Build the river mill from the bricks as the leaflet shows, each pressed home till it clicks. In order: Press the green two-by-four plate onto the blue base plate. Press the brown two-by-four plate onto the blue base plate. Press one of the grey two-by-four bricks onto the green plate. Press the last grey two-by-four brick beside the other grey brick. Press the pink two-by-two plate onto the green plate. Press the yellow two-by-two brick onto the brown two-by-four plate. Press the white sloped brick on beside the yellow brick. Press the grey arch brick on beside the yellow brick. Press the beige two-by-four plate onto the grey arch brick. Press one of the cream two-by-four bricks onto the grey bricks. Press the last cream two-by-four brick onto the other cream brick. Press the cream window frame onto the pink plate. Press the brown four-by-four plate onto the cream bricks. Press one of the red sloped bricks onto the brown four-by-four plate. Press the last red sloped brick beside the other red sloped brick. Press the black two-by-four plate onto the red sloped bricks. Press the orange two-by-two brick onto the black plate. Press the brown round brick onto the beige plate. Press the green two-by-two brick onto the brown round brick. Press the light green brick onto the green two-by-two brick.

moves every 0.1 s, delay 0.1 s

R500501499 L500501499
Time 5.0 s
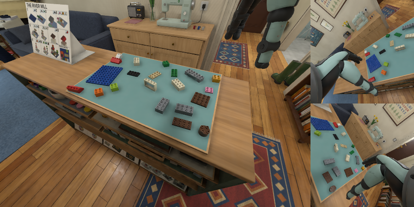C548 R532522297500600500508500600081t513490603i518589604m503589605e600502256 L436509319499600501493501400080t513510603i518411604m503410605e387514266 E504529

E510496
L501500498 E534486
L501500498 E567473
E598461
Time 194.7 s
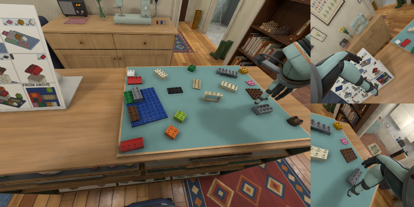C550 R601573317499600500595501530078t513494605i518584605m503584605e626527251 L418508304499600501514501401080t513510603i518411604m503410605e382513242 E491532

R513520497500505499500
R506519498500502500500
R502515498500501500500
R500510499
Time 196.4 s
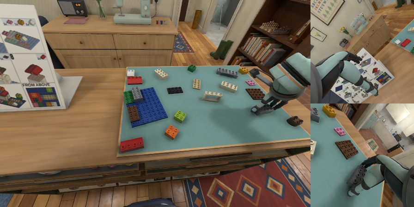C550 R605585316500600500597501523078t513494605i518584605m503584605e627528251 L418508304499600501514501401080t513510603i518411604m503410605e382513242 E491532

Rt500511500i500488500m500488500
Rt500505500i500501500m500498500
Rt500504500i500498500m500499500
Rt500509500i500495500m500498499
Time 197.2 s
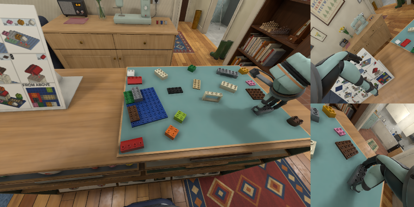C550 R606584316500600500597500522053t513507605i518572606m503573605e627528251 L418508304499600501514501401080t513510603i518411604m503410605e382513242 E491532

Rt501511499
hold
Ri500492500
R500496499
R500491498
R498484499
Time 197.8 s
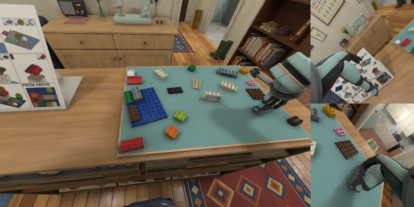C550 R606584316499600500597501522053t513507605i518572605m503572605e627528250 L418508304499600501514501401080t513510603i518411604m503410605e382513242 E491532

R494477499500498500500
R488473500500495500500
R480470501500492500500
R473476503500489500500
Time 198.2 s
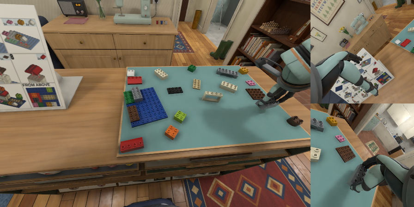C550 R602574316499600500596501528053t513507605i518572605m503572605e627527250 L418508304499600501514501401080t513510603i518411604m503410605e382513242 E491532

R466487504500486500500
R463495505500484500500e490491519
R463498505500484500500
R463498504500484500500
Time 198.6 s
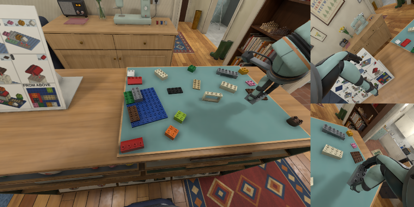C550 R587570319500600500588500548053t513507605i518572605m503572605e624525257 L418508304499600501514501401080t513510603i518411604m503410605e382513242 E491532

R463498505500484501500
R462497505500484501500
R462497504500484501500e485492520
R462498504500484501500
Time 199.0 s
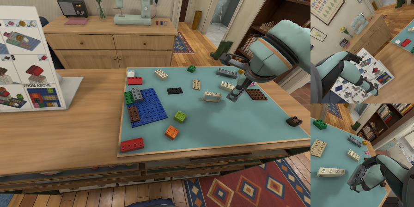C550 R570570321500600499574500568053t513507605i518572605m503572605e618522266 L418508304499600501514501401080t513510603i518411604m503410605e382513242 E491532

R462498504500484501500
R462499505500484501500
R463499505501484501500
R463499505501484501500
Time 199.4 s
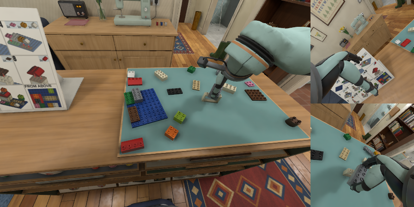C550 R553570324500600499555501584053t513507605i518572605m503572605e611520275 L418509305499600501514501401080t513510603i518411604m503410605e382513242 E491532

R462499504500484500500
R462499504500483500500
R463499504500483501500
R463499504500484501500
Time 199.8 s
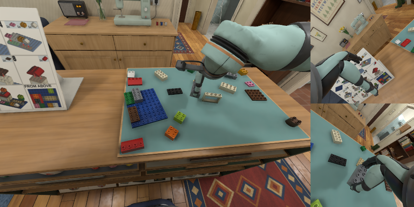C550 R537570326501600499532501595053t513507605i518572605m503572605e603520283 L418509305499600501514501401080t513510603i518411604m503410605e382513242 E491532

R463499505501484501500
R463499505501484501500
R463499505500484501500
R462499505500484501500
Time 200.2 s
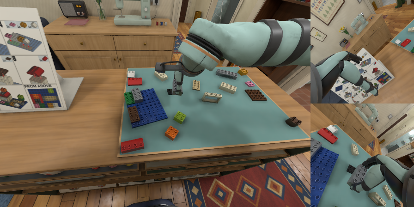C550 R522570328501600499511500599053t513507605i518572605m503572605e593520290 L418509305499600501514501401080t513510603i518411604m503410605e382513242 E491532

R462498505501484501500
R463498504501484501500t499512499
R466499504500484501500
R471503504500486501500
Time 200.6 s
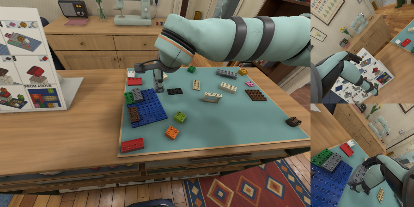C550 R503571331501600499484501599053t512507605i518572605m503572605e583522296 L418509305499600501514501401080t513510603i518411604m503410605e382513242 E491532

R476510504501489501500
R483515504501492501500
R492517502500496501500
R497516500500498501500t502512500
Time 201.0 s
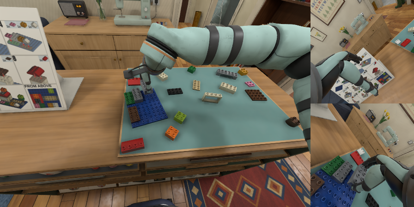C550 R494576332501600499469501595053t511507604i518571605m503572605e576526300 L418509304499600501514501401080t513510603i518411604m503410605e382513242 E491532

R500513499
R501508499
R501503499
R501500499
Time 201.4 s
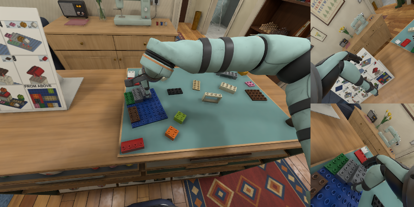C550 R493581332500600499468501595053t512507605i518571605m503572605e575529301 L418509304499600501514501401080t513510603i518411604m503410605e382513242 E491532

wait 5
R502499500
hold
R502498499
hold
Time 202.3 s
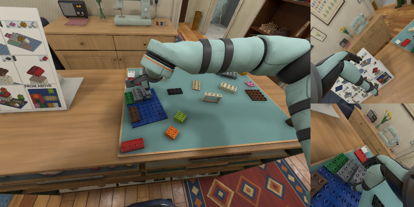C550 R493582333500600499468501595053t513507605i518572605m503572605e575530301 L418509304499600501514501401080t513510603i518411604m503410605e382513242 E491532

hold
R500500498
R500501497501500500500
R500501497
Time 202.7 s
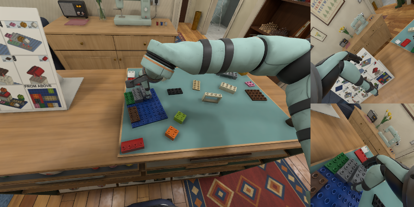C550 R493582332500600499468501595053t513507605i518572605m503572605e575530301 L418509304499600501514501401080t513510603i518411604m503410605e382513242 E491532

R500501498
R500502498
R500502498
R501501498
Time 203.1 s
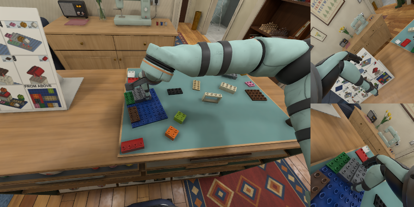C550 R493583332500600500468500595054t513506605i518572605m503573605e575530301 L418509304499600501514501401080t513510603i518411604m503410605e382513242 E491532

R501501499m500495499
Ri500491500
Rt500512499
Rm500495500
hold
Rt500509500i500493500m500497500
Rt500503500i500498500m500499500
R501498499t500499500i500501500m500501500
Rt500499500i500502500m500501500
R501496499t500498500i500502500m500502500
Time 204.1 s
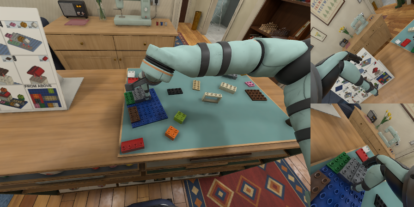C550 R493583332500600500468500595055t513506605i518573606m503573605e575530301 L418509305499600501514501401080t513510603i518411604m503410605e382513242 E491532

R501492498t500498500i500502500m500503500
R501488499t500494500i500505500m500506500
R501487499t500493500i500506500m500506500
R501489499t500495500m500504500
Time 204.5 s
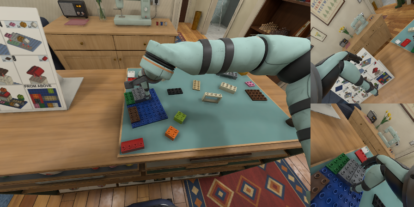C550 R493581332500600500468500595061t513503605i518576606m503577605e575529301 L418509304499600501514501401080t513510603i518411604m503410605e382513242 E491532

R501493499
hold
hold
hold
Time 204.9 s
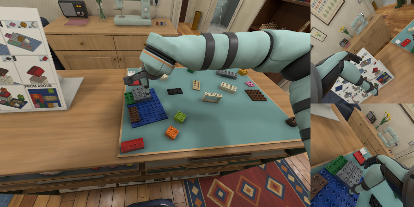C550 R493578332500600500468500595070t513498605i518581606m503581605e575527300 L418509304499600501514501401080t513510603i518411604m503410605e382513242 E491532

R502499499501497501500t500504500i500495500m500494500
R503498499501493501500t500510500i500490500m500489500
R503498500501492500500t500510500i500489500m500488500
R502499500501492500500t500510500i500490500m500488500
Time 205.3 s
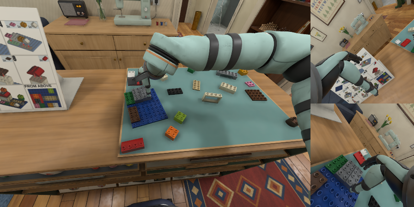C550 R493578332499600501462499592058t513504605i518574606m503573605e577528300 L418509304499600501514501401080t513510603i518411604m503410605e382513242 E491532

R502500499500492501500t500509500i500495500m500495500
R502499499500492501500i500496500m500495500
R502499499501494500500t500502500i500496500m500498500
R501499499500497500500t500499500i500499500m500499500
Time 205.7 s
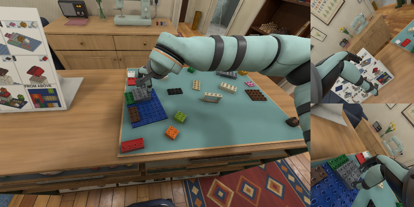C550 R494578332499600502451498587040t513513605i518567606m503565605e580530299 L418509304499600501514501401080t513510603i518411604m503410605e382513242 E491532

Rt500505499i500495499m500497499
Rt500502500i500499500m500499500
Rt500504499i500496499m500498499
Rt500499500i500501500m500501500
hold
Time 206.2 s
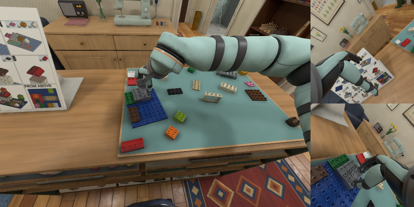C550 R494578332499600501450498586034t513516604i518562605m503563605e580530299 L418509304499600501514501401080t513510603i518411604m503410605e382513242 E491532

R501500499
R501501499
R501502499
R502503499
R501504499
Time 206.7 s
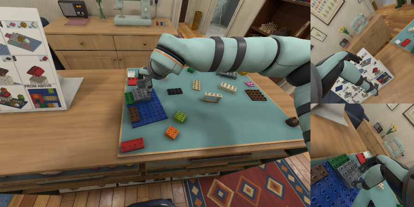C550 R494579332499600501450498586037t513515604i518564605m503564605e580530300 L418509305499600501514501401080t513510603i518411604m503410605e382513242 E491532

R501506499
R501507499
R501508500
R501509500m500500501
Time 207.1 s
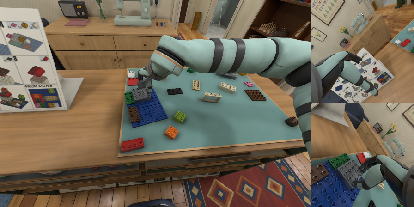C550 R494580332498600502450498586037t513515604i518564605m503564605e580531300 L418509305499600501514501401080t513510603i518411604m503410605e382514243 E491532

R501508499
R501508499t500501500i499499501
hold
Rm500501501
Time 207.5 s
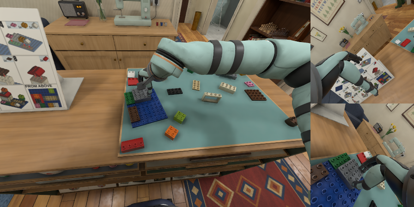C550 R494581332498600503450497586038t513514604i518564605m503563605e580532300 L418509305499600501514501401080t513510603i518411604m503410605e382514243 E491532

R502507500t500502500
Ri500499500
Rm501501501
hold
R502503500t500503500
R501499499t500503500
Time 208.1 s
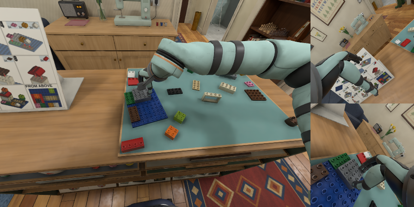C550 R494580333498600503450496586038t513514605i518564605m504563605e581532300 L418509305499600501514501401080t513510603i518411604m503410605e382514243 E491532

R501495499498500498500i500499500m500502501
R501490499
R500487499498500499500m500501500
R500488498t500499500m500499500
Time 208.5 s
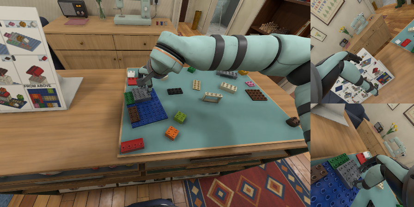C550 R494578332500600501450499586036t513516605i518563605m504565606e580530299 L418509304499600500514501401080t513510603i518411604m503410605e382513242 E491532

Rm500499499
R501497499
hold
hold
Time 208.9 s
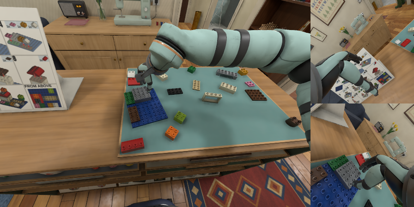C550 R494576332500600499450501586036t513515605i518563605m504564605e580528299 L418509304499600501514501401080t513510603i518411604m503410605e382513242 E491532

Ri500501500
Rt500497501i499504501m500496499
Rt500489501i498512501m500483489
Rt500481500i496517500m500477476
Rt500478498i496521497m501477464
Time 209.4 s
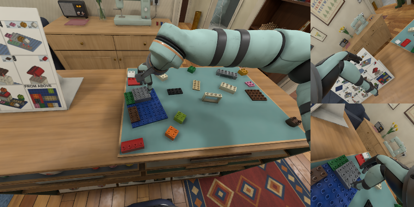C550 R494576332500600499450501586040t512509606i516571607m504554599e580528299 L418509304499600501514501401080t513510603i518411604m503410605e382513242 E491532

Ri497515497m501488469
Rm501495484
Rm501498494
Rm500500496
